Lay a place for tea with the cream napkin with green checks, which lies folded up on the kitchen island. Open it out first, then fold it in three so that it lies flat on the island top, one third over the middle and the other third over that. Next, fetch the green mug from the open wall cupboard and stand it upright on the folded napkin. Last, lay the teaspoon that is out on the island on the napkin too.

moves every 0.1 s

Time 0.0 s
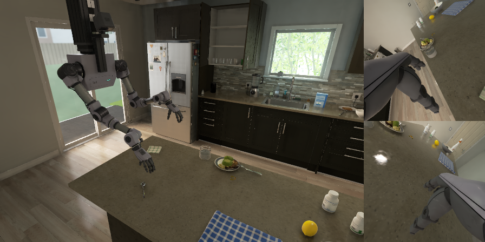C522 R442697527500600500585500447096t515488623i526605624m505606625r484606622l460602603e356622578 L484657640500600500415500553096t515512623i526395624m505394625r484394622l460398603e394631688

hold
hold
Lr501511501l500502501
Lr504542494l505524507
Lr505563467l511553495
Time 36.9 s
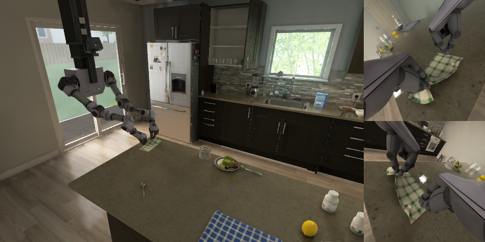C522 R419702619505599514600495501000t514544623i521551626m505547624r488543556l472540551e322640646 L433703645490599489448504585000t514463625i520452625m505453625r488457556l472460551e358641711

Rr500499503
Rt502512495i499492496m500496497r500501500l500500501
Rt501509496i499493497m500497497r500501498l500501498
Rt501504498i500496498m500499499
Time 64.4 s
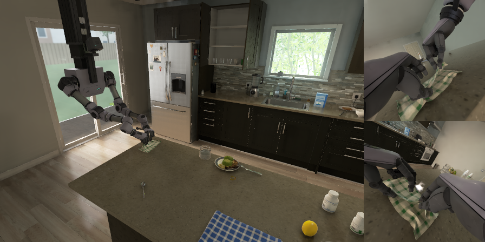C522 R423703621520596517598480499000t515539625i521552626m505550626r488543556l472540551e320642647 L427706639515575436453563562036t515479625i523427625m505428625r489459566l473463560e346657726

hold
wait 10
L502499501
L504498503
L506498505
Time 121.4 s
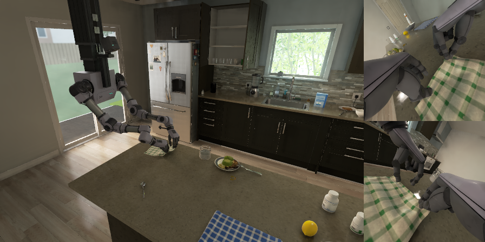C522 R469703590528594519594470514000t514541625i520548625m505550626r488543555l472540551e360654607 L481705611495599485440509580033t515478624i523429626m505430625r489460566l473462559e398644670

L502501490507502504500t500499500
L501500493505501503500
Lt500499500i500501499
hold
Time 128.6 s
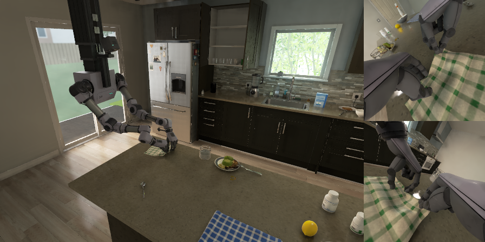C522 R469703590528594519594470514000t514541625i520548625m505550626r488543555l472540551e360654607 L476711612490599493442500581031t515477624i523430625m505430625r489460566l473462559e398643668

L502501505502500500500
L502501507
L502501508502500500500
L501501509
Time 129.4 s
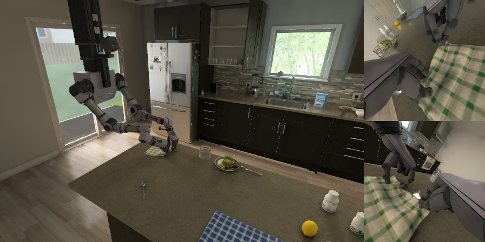C522 R469703590528594519594470514000t514541625i520548625m505550626r488543555l472540551e360654607 L478711619491600497442497581031t515477624i523430625m505430625r489460566l473462559e398644671

L502500507
L501500505
L500500503
L500500501
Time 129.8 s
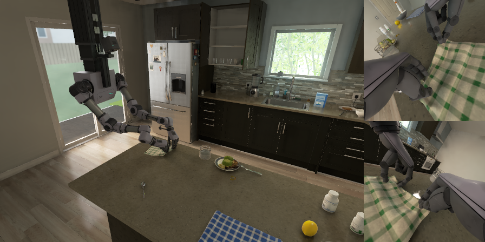C522 R469703590528594519594470514000t514541625i520548625m505550626r488543555l472540551e360654607 L478711621490600498442496581031t515477624i523430625m505430625r489460566l473462559e398645672

hold
hold
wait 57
L501500499500500499500
L502499498499500498500
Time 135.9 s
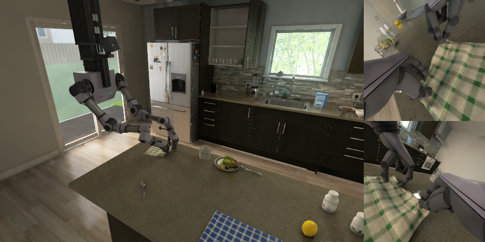C522 R469703590528594519594470514000t514541625i520548625m505550626r488543555l472540551e360654607 L478711620491600498442497581031t515477624i523430625m505430625r489460566l473462559e398645672

L503499496498500498500
L504499495498500498500
L505499495
L505500495499500499500
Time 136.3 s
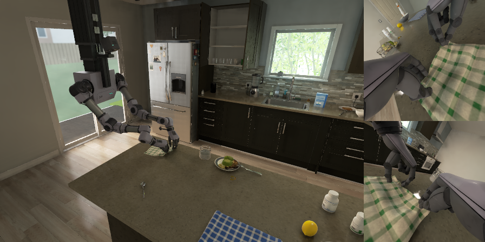C522 R469703590528594519594470514000t514541625i520548625m505550626r488543555l472540551e360654607 L480710618494600495442500581031t515477624i523430625m505430625r489460566l473462559e399644671

L505501495500500498500
L505501495
L503502496500500499500
L502502498500500498500
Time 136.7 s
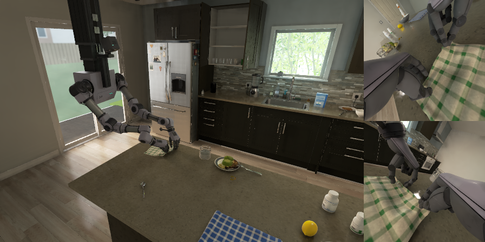C522 R469703590528594519594470514000t514541625i520548625m505550626r488543555l472540551e360654607 L482711616496600495442501581031t515477624i523430625m505430625r489460566l473462559e401641670

hold
hold
hold
hold
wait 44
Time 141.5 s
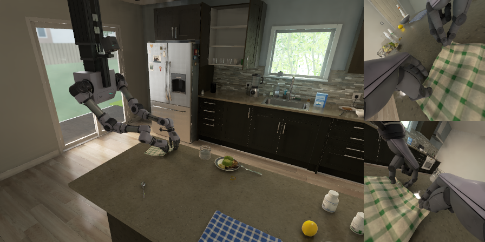C522 R469703590528594519594470514000t514541625i520548625m505550626r488543555l472540551e360654607 L482711616497600495442502581031t515477624i523430625m505430625r489460566l473462559e401642670

L500500500501500500500
L500501500503500499500
L499501499503500498500
L499501499
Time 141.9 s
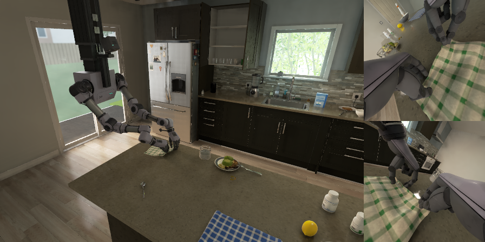C522 R469703590528594519594470514000t514541625i520548625m505550626r488543555l472540551e360654607 L482712616499600498442501581031t515477624i523430625m505430625r489460566l473462559e400641669

hold
L500501500
L500501500
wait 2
Lt500499500
Lt500500501i500499500
Lt500497500i500502500m500503500
Lt500496500i500503500m500505500
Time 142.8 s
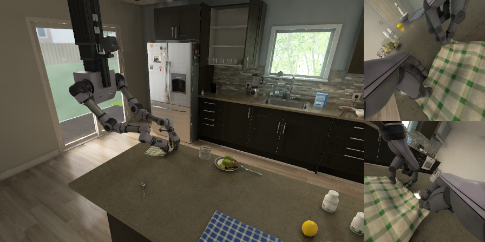C522 R469703590528594519594470514000t514541625i520548625m505550626r488543555l472540551e360654607 L482712616499600499442500581029t515476624i522431625m505432625r489460566l473462559e400641669

L499501501t500495500i500503500
L499501501500500499500t500496500i500503500m500505500
L499501501t500496500i500503500m500505500
Lt500496500i500503500m500505500
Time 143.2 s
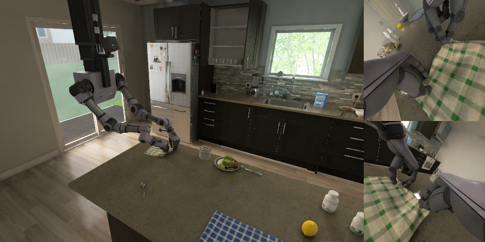C522 R469703590528594519594470514000t514541625i520548625m505550626r488543555l472540551e360654607 L482712617499600499442501581021t515471624i522435625m505437625r489460566l473462559e399642669

Lt500496500i500504500m500505500
L499501500t500496500m500505500
Lt500496500i500504500m500505500
L499502501t500496500i500504500m500505500
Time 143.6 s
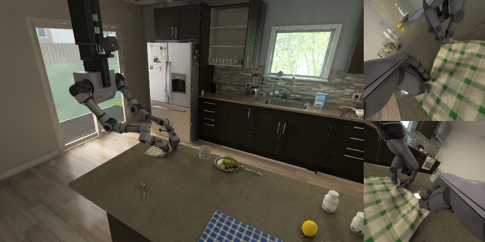C522 R469703590528594519594470514000t514541625i520548625m505550626r488543555l472540551e360654607 L482712617499600499442501581009t515466624i522439625m505444625r489460566l473462559e399642669

L499501501t500495500i500504500m500505500
Lt500495500i500504500m500505500
Lt500495500i500504500m500505500
L499502500t500495500i500504500m500505500
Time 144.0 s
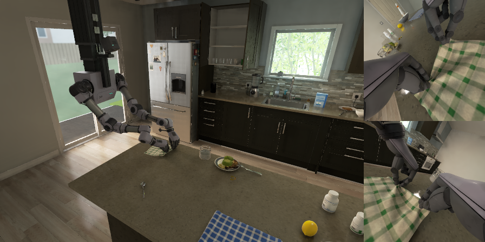C522 R469703590528594519594470514000t514541625i520548625m505550626r488543555l472540551e360654607 L482712617499600499442501581000t515461625i521444625m505450626r489460566l473462559e399643669

Lt500495500i500505500
L499501500t500493499i500505500
Lt500496499i499505500m500503499
Lt500498499i499506499
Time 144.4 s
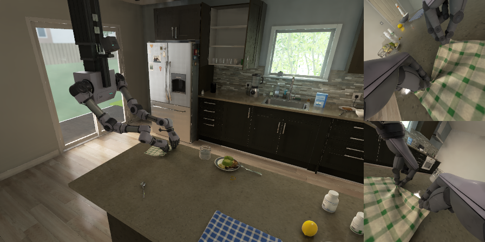C522 R469703590528594519594470514000t514541625i520548625m505550626r488543555l472540551e360654607 L482711617500600499442501581000t515460625i521448626m505450627r489460566l473462559e399643669

Lt500490497i500505498m500506497
Lt502479492i499509496m500511494r500500497l500500498
Lt503468486i499512494m500516491
Lt504466484i499513493m500517490r500500497l500500497
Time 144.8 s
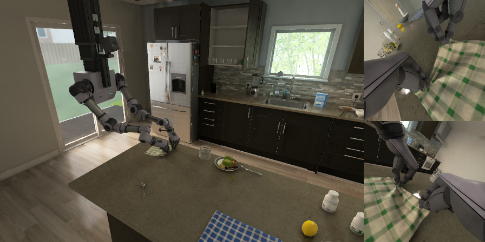C522 R469703590528594519594470514000t514541625i520548625m505550626r488543555l472540551e360654607 L482711617500600499442501581000t514460625i520453625m505452626r489460564l473462558e399643669

Lr500500497
Lr500500497l500500498
L500501500r500500497l500500498
Lr500499497l500500498
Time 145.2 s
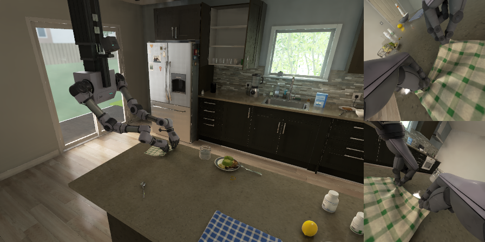C522 R469703590528594519594470514000t514541625i520548625m505550626r488543555l472540551e360654607 L482712617499600499442501581000t514458625i520452625m505455625r489460560l473462555e399643669

Ll500499498
Lm500512492r500499498l500499498
Lr500499498l500499498
Ll500499498
Lr500499499
Lr500499499l500499499
Lr500499499
hold
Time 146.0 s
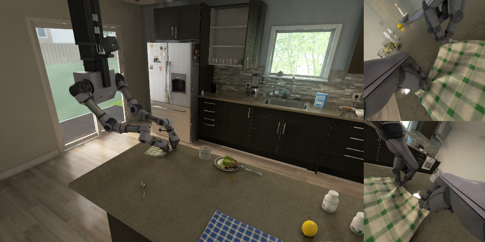C522 R469703590528594519594470514000t514541625i520548625m505550626r488543555l472540551e360654607 L482712617499600499442501581000t514458625i520452625m505456625r488457556l472460551e399643669

hold
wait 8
L500497501497500501500
L500492502493500501500
L499488503488499498500
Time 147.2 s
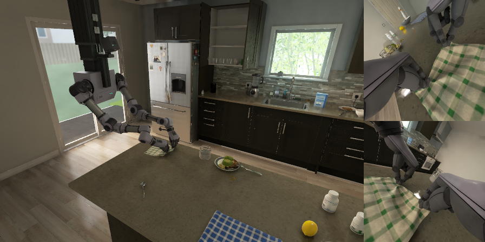C522 R469703590528594519594470514000t514541625i520548625m505550626r488543555l472540551e360654607 L482710617499600494442504581000t514458625i520452625m505456624r488457556l472460551e398644671

L497487504484498496500
L496488505483497495500
L497488505483497495500
L498492503489498497500
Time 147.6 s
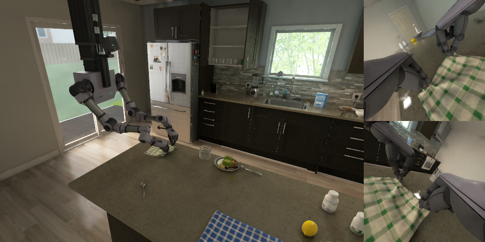C522 R469703590527594519594470514000t514541625i520548625m505550626r488543555l472540551e360654607 L481704618507595469440528575000t514458625i520452625m505456624r488457556l472460551e390654678

L500497501496500499500t501499500i500497501m500496501r500500501
Lm500494501r500502504l500501503
L501500500r500502506l500502505
Lt500499499m500497500r500502507l500502506
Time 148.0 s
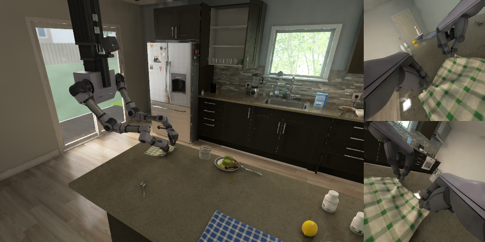C522 R469703590528594519594470514000t514541625i520548625m505550626r488543555l472540551e360654607 L481704618507594468440530574000t515458625i521448626m505451625r489459560l473462555e389654679

Li500501499r500501505l500501505
Lt500499499r500500504
Lt501495499i500503499m500501500r500500501l500500501
Lt501494498m500502499r500500499l500500499
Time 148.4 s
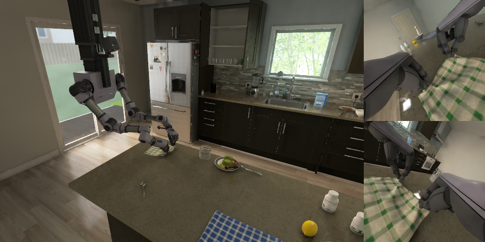C522 R469703590528594519594470514000t514541625i520548625m505550626r488543555l472540551e360654607 L481704618507594468440530574000t515458625i521448626m505450625r489460565l473462558e389654679

Li500504499r500500497l500500498
Lt500496499i500503499m500501500
Lm500501500r500500499
Li500502499
Lt501497498m500501499
Lr500500501l500500501
Lt501496498
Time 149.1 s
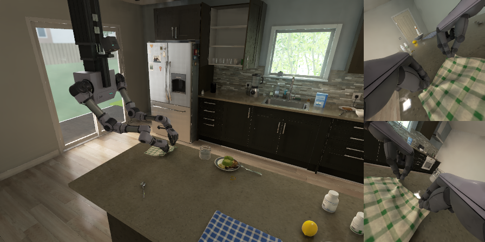C522 R469703590528594519594470514000t514541625i520548625m505550626r488543555l472540551e360654607 L481704618507594468440530574000t515458624i521448626m505451625r489460562l473462557e389654679

Lt501495498i500503499r500499500l500499500
Lt501495499r500499499l500499499
Lr500500498l500500498
hold
Lr500500499l500500499
Li500502499
hold
hold
Lt500496498
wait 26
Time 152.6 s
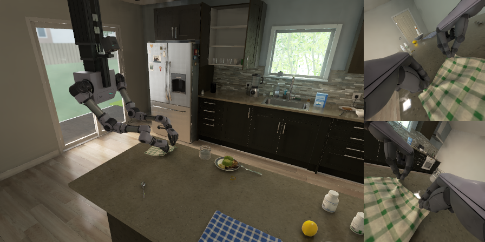C522 R469703590528594519594470514000t514541625i520548625m505550626r488543555l472540551e360654607 L481704618507594468440530574000t514458624i521448625m505450625r489459561l473462555e389654679

R501498500 L502498499501500500500
R501496500500499501500 L504497498503500501500t500501500i500498500m500497500
R502494500499499502500 L507496496505501502500t500511501i501490501m500489501r500501503l500501502
R503494499499499502500 L508496496506502503500t500520501i502481501m500485501r500501505l500501504
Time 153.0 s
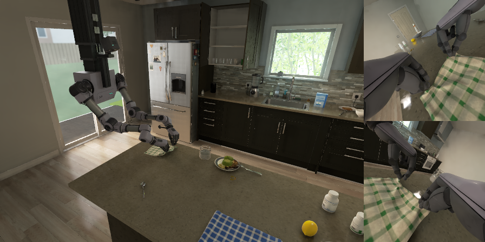C522 R469702590526595518595472515000t514541625i520548625m505550626r488543555l472540551e361654607 L483703617505596473440525576006t514464624i521442626m505443625r489460563l473462556e392652677

R503494500500499502500 L508495496506502503500t500518500i501486500m500482500
R502493500500499502500 L508494496506501503500i501490500
R502493500500499502500 L508495496506501503500l500500501
R502493501499498502500 L508495496506501503500i500497500
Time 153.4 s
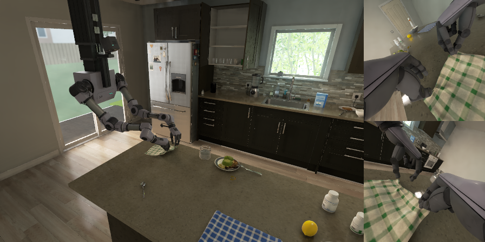C522 R470699590522596519595474516000t514541625i520548625m505550626r488543555l472540551e363652607 L486701616499598481441515579034t514478624i523429626m505429625r489460566l473463559e399646674

R502495500499498502500 L507495497505501502500i500499499
R501496500 L505497498504501502500t501500500i500500499
L502499499
hold
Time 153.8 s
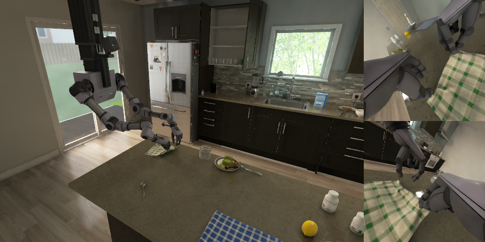C522 R470697590521596518595476518000t514541625i520548625m505550626r488543555l472540551e364651606 L488699615497599486442510581035t515478624i523428625m505428625r489460566l473463559e403641672

hold
hold
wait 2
R500500499
hold
